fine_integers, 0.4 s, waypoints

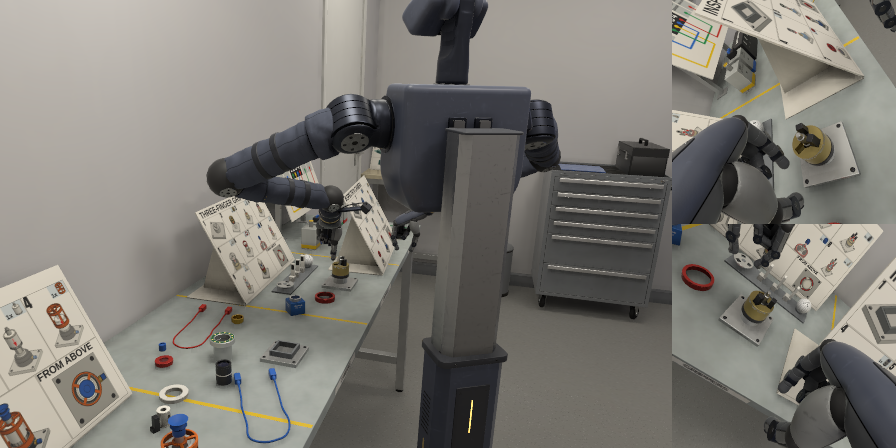R 432 -66 125, 1 0 -100, 53 85 1, 16, tips 15 25 124, 15 69 126, 7 43 74, -10 40 66, -21 39 60. L 406 172 126, 1 2 -100, -97 25 -1, 16, tips 15 -25 124, 15 -69 125, 7 -43 74, -10 -41 66, -22 -39 59. Base. Camera -1066 547 632, 93 -24 -26, -24 -97 2
43152,-6640,12516,8598,30146,55,1614,1476,2488,12435,1528,6857,12573,664,4348,7400,-977,4030,6612,-2149,3923,5973,40618,17198,12553,-19098,24659,74,1602,1496,-2507,12411,1518,-6876,12512,653,-4343,7379,-963,-4051,6596,-2164,-3857,5918,0,0,0

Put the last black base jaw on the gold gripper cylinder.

43160,-6654,12471,8599,30147,52,1610,1500,2547,12464,1506,6804,12521,661,4357,7419,-981,4009,6603,-2096,3920,5906,36099,22078,11705,-25224,18424,197,1593,1566,-2542,12408,1503,-6845,12505,648,-4356,7406,-965,-4056,6637,-2135,-3867,5876,0,0,2
